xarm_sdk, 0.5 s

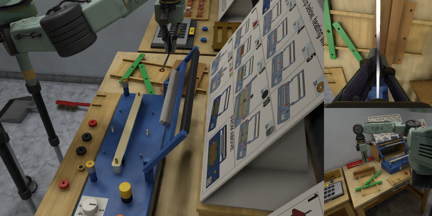R 669 99 141, 0 0 -100, 100 -9 0, 5. Base. Camera 793 -822 660, -13 76 -64, 99 14 -4
arm.set_servo_cartesian([669.3, 99.0, 141.2, 179.9, 0.2, 84.8])
arm.set_gripper_position(34)
base.move(0.0, 0.0, 0.0)

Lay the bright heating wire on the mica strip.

arm.set_servo_cartesian([615.1, 69.8, 149.2, 179.9, 0.3, 87.3])
arm.set_gripper_position(0)
base.move(0.0, -0.1, 0.0)
